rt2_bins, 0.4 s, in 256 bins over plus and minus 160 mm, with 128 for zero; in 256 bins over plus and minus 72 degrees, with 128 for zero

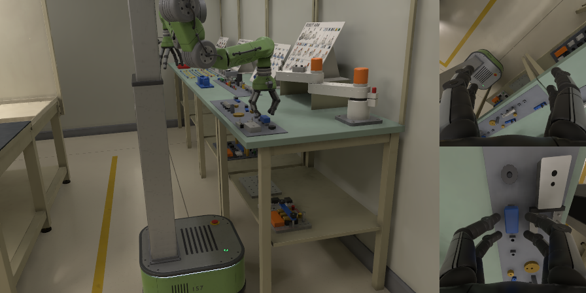R 342 -70 838, 0 0 -100, -100 -1 0, 40, tips 18 -28 146, 18 28 146, -18 28 146, -18 -28 146. L 22 539 992, 0 0 -100, 68 73 0, 126, tips 18 74 147, 18 -74 147, -18 -74 147, -18 74 147. Base. Camera -138 -1568 1196, 18 94 -30, 98 -20 -4

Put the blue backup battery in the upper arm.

0 129 128 110 128 128 128 175 128 128 128 128 128 128 128 128 128 128 128 128 128 128 128 128 128 128 0 128 128 128 128 128 128 128 128 128 128 128 128 128 128 128
